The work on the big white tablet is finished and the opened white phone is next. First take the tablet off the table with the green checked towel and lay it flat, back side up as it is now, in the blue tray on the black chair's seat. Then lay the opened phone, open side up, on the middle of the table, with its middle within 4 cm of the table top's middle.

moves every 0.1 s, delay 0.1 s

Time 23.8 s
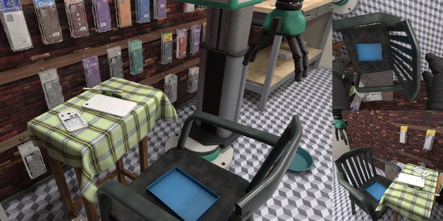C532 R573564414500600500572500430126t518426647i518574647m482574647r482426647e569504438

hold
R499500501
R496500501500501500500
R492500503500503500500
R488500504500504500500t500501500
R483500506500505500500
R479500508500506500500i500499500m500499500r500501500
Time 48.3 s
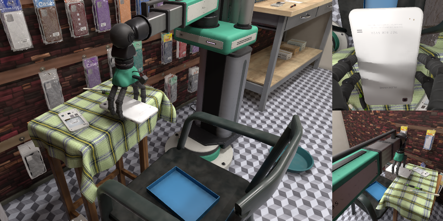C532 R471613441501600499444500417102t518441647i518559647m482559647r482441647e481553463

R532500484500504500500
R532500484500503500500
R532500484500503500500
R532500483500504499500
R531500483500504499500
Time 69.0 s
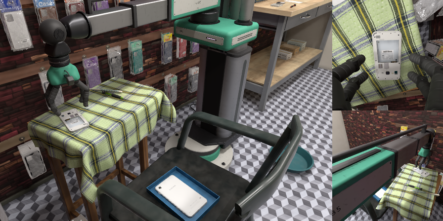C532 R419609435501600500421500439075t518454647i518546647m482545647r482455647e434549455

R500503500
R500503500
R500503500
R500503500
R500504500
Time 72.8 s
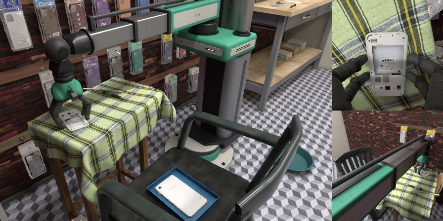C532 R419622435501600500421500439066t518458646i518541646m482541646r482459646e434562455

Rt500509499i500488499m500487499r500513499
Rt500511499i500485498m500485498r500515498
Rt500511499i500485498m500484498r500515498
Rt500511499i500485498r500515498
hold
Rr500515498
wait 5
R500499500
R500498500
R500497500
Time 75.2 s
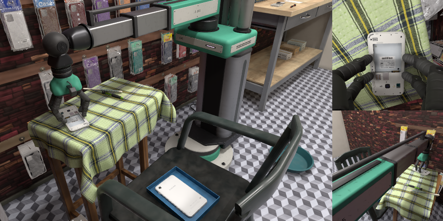C532 R419617435501600499421500439052t518466646i518534646m482534647r482466646e434557455

R500500500
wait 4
Rt500497500i500504500m500503500r500496500
hold
Rm500503500r500497500
R500500501
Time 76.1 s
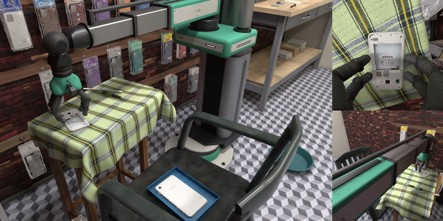C532 R419617435501600500421500439060t518462646i518539646m482538646r482461646e434557455

Rt500496500i500503500m500504500r500497500
Ri500504500r500496500
Rr500497500
hold
Rt500497500i500503500m500503500r500497500
hold
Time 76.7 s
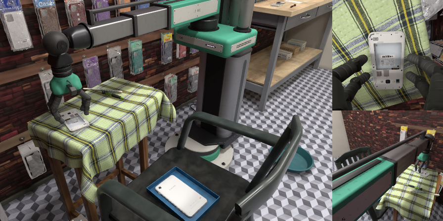C532 R419617436501600500421500439071t518456646i518544646m482543646r482456646e434557455

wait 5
R500501500
hold
R500502500
R500503500
R500504500
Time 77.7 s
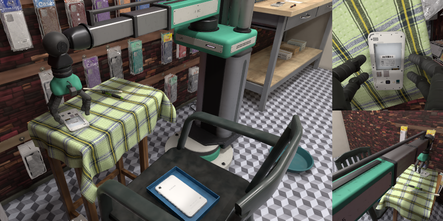C532 R419618436501600500421500439073t518456646i518544646m482544646r482456646e434558455

R500503500
R500504500
R500504500
R500505500
R500505500
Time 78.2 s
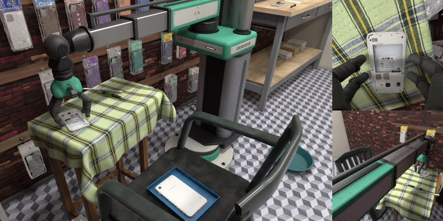C532 R419620436501600500421500439073t518456646i518544646m482544646r482456646e434560455

R500505500
R500505500
R500505500
R500504500
R499500499t500500501e500499500
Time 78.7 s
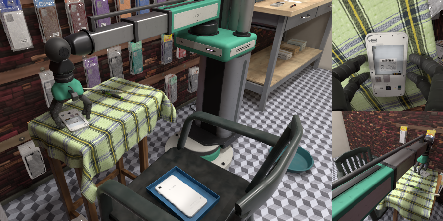C532 R420622436500600499421500438074t518456646i518545646m482545646r482456645e434563455

Ri500499501
Rm500500501
Rr500500501
Ri500500501m500501501
Ri500499501m500499501r500501501
R500501500t500505500i500492500m500492500r500508500
Rt500510499i500484499m500485499r500516499
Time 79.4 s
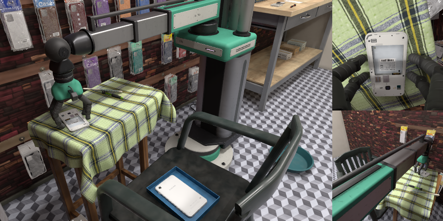C532 R419622436500600499421500438071t518457647i518544647m482543647r482456647e434562455

R500501500t500501500i500499500m500499500r500502500
Rt500503500i500496500m500496500r500504500
Rt500508499i500489499m500489499r500511499
Rt500513498i500483498m500482498r500517498
Rt500515498i500479497m500479497r500520498
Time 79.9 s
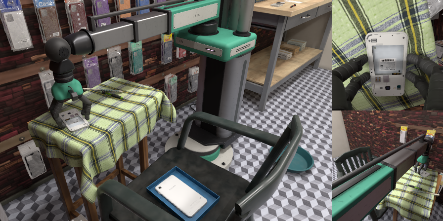C532 R419622436500600499421500439064t518460647i518541646m482541646r482460646e434562455

Rt500515498i500478497m500478497r500520497
Rr500520497
hold
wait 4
R500502500
R500503500
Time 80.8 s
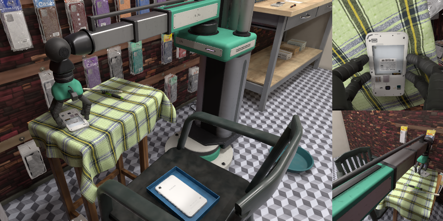C532 R419622436500600499421500439063t519461647i518540646m482540646r482460646e434562455

R500504500
hold
R499502499500500500500
hold
hold
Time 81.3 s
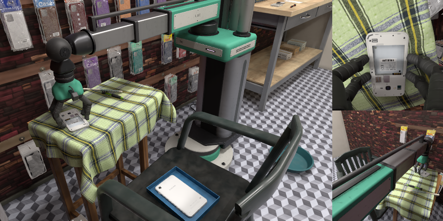C532 R419622436500600499421499439063t519461646i518541646m482541646r482461646e435562455

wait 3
R499501499
R499500499
R499499499
R499497499
R499496499
